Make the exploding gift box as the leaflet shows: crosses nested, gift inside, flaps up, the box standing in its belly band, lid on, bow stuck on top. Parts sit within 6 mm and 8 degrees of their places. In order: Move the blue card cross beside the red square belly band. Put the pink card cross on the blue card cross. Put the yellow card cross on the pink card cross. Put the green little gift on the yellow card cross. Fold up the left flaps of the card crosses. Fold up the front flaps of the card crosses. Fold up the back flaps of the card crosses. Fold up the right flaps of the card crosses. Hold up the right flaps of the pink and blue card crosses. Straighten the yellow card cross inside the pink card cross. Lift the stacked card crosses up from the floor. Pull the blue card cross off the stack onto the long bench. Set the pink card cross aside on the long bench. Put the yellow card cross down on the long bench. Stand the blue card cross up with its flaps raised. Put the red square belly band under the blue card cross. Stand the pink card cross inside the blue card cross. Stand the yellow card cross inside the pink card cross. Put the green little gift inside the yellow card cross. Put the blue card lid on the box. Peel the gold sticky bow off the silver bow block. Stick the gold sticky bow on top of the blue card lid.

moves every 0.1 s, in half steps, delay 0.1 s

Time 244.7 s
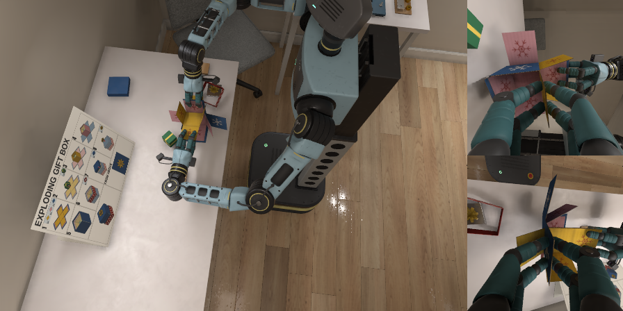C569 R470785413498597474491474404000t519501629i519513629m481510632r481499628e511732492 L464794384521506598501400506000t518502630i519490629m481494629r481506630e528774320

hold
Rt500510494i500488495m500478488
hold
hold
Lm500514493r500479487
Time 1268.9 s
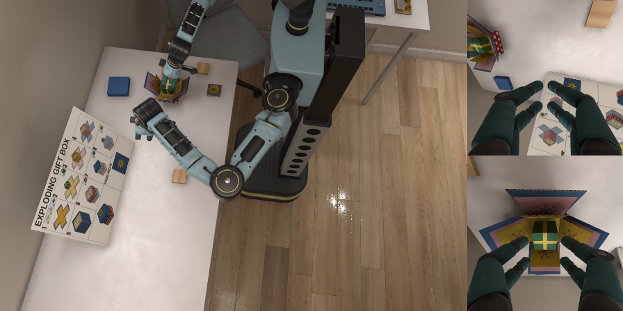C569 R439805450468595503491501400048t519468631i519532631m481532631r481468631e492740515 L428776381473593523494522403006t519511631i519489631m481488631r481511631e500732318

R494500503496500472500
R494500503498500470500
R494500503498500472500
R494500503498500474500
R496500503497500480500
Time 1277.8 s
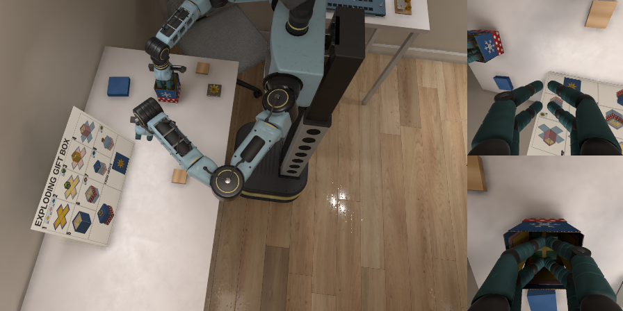C569 R438812450501600500491500400000t519495631i519506631m481503631r481493631e490743504 L428776381472593523494522403006t519511631i519489631m481488631r481511631e500733318

R502504502
R502504502
hold
R502504502
hold
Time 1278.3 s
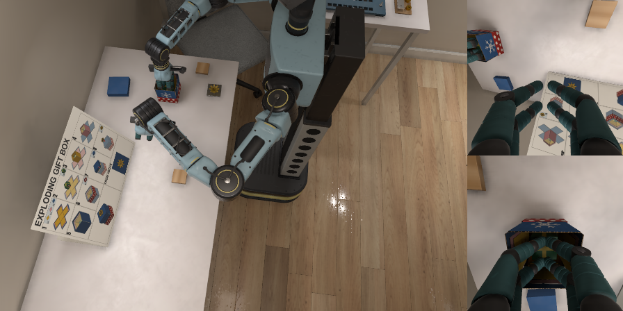C569 R438813450501600500491500400000t519495631i519506631m481503631r481493631e490743504 L428776381473593523494522403006t519511631i519489631m481488631r481511631e500733318

R502504502
hold
R502502502
R502502502
R502504502
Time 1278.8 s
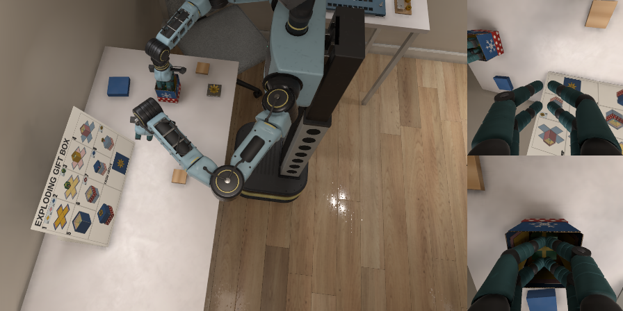C569 R438814450501600500491500400000t519495631i519506631m481503631r481493631e490743504 L428776381473593523494522403006t519511631i519489631m481488631r481511631e500733318

R502504502
R502504502
R502504502
hold
hold
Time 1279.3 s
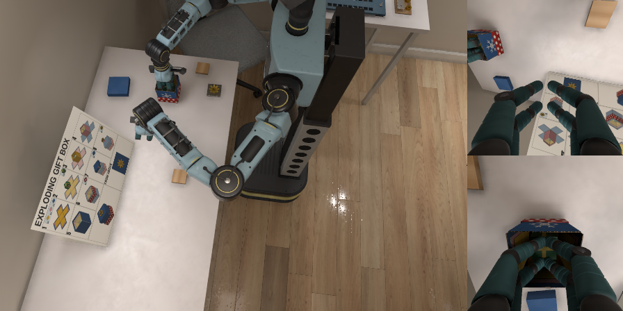C569 R438815450501600500491500400000t519495631i519506631m481503631r481493631e490744504 L428776381473593523494522403006t519511631i519489631m481488631r481511631e500733318

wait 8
R502500502
hold
R502502502
R505502503
R505502503
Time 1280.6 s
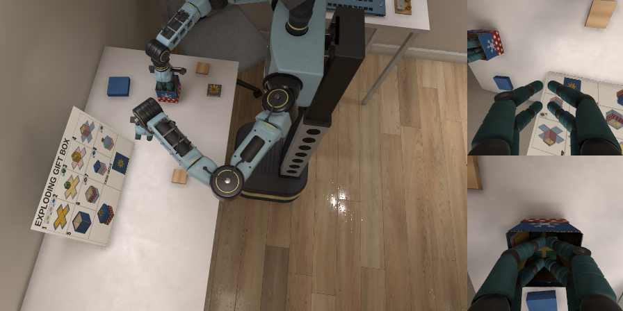C569 R438815450501600500491500400000t519495631i519506631m481503631r481493631e490744504 L428776381473593523494522403006t519511631i519489631m481488631r481511631e500733318

R504502501
R502504502
hold
R502504502
hold
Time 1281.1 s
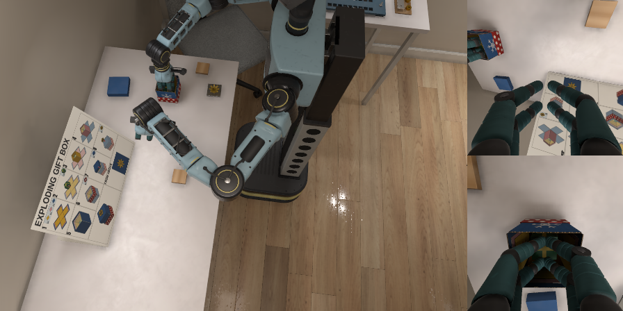C569 R438816450501600500491500400000t519495631i519506631m481503631r481493631e490745504 L428776381473593523494522403006t519511631i519489631m481488631r481511631e500733318

R502504502
hold
R502504502
hold
hold
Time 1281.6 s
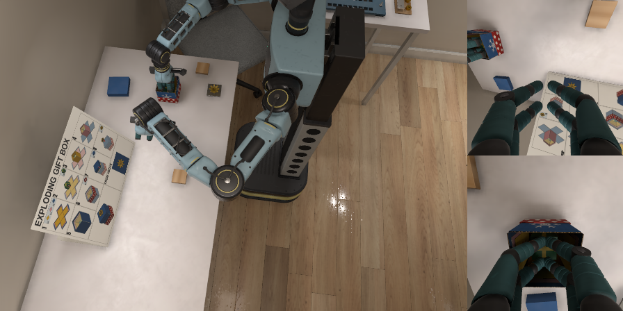C569 R438817450501600500491500400000t519495631i519506631m481503631r481493631e490745503 L428776381473593523494522403006t519511631i519489631m481488631r481511631e500733318

R502502502
R502502502
R502504502
hold
R502504502
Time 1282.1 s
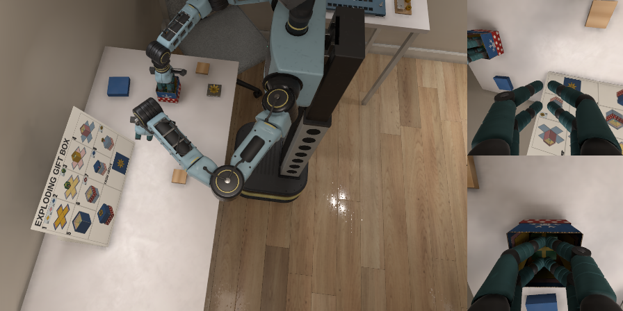C569 R438817450501600500491500400000t519495631i519506631m481503631r481493631e490745503 L428776381473593523494522403006t519511631i519489631m481488631r481511631e500733318

hold
R502506502
hold
R502508502
hold
R502500502
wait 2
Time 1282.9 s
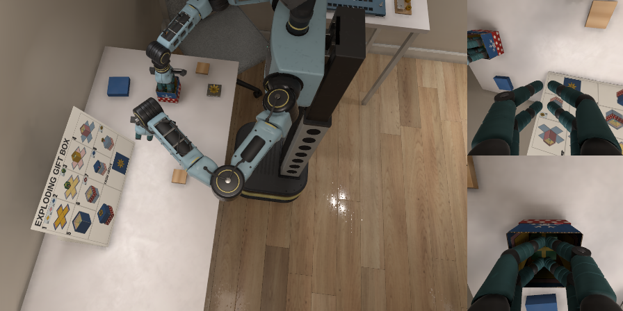C569 R438817450501600500491500400000t519495631i519505631m481503631r481493631e490745503 L428776381473593523494522403006t519511631i519489631m481488631r481511631e500733318

hold
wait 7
R502492502
R502484502t500512494i500481490m500482490r500518491
R502470502t500504497i500491495m500493496r500509496
R504458501t500497500i500501499m500504500r500500499
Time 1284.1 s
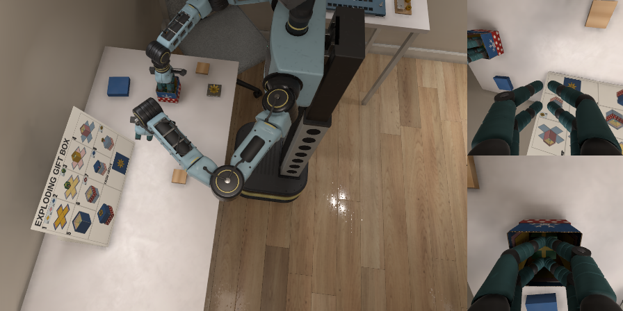C569 R438817450501600500491500400000t519495631i519506631m481503631r481493631e490745503 L428776381473593523494522403006t519511631i519489631m481488631r481511631e500733318

R504450501t500495500i500504500m500506500r500498500
R502448502
R500448502
R498450502
R494452503
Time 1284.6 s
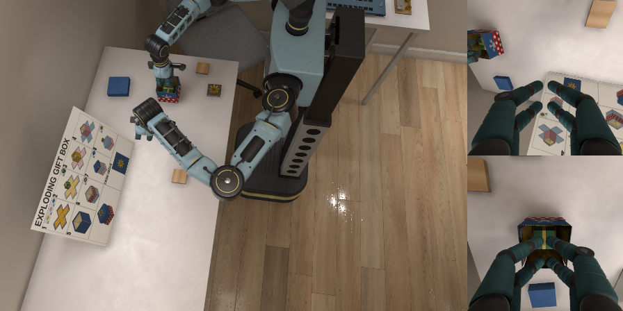C569 R438807450500600500491500400003t519490631i519509631m481509631r481491631e489741505 L428776381473593523494522403006t519511631i519489631m481488631r481511631e500733318

R492452503
R488452504
R486452504
R486454504
R486454504
